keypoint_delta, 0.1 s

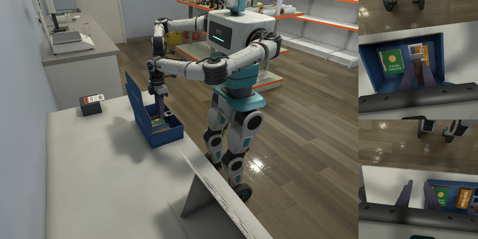R -114 591 1162, 1 100 1, 39 1 -92, 34. L -104 618 919, 3 100 -6, 46 -7 -89, 21. Base. Camera 1522, -1 58 81, 100 1 0

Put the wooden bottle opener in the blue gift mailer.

R500500500500500500500500500 L487526519498500505504499495 B500500500
